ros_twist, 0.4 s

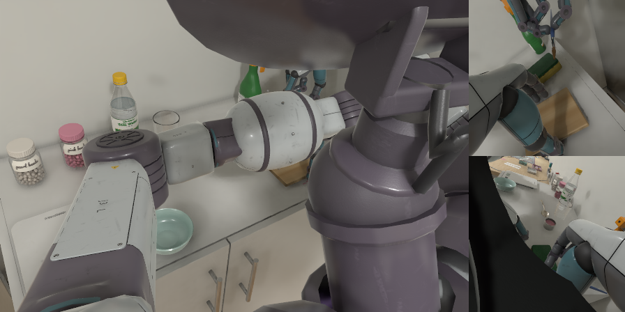R 691 -523 102, -19 8 -98, 35 94 1, 0, tips 24 45 134, 27 67 136, 9 56 79. L 570 -421 25, 0 1 -100, -100 0 0, 91, tips 22 -2 154, 30 -113 155, 6 -113 154. Camera 70 162 639, 62 -47 -64, -54 -83 8

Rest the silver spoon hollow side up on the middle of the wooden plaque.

right_twist: {linear: {x: 0.000, y: 0.000, z: 0.000}, angular: {x: 0.00, y: 0.00, z: 0.00}}
right_gripper: {position: 0.000}
right_thumb: {thumb_x: -0.001, thumb_y: -0.007, thumb_z: 0.003}
right_index: {index_x: 0.000, index_y: 0.005, index_z: 0.004}
right_middle: {middle_x: 0.000, middle_y: 0.000, middle_z: 0.000}
left_twist: {linear: {x: 0.001, y: 0.001, z: 0.087}, angular: {x: 0.00, y: 0.00, z: -0.02}}
left_gripper: {position: 0.105}
left_thumb: {thumb_x: 0.000, thumb_y: 0.006, thumb_z: 0.001}
left_index: {index_x: 0.000, index_y: -0.009, index_z: 0.000}
left_middle: {middle_x: 0.000, middle_y: -0.009, middle_z: 0.000}
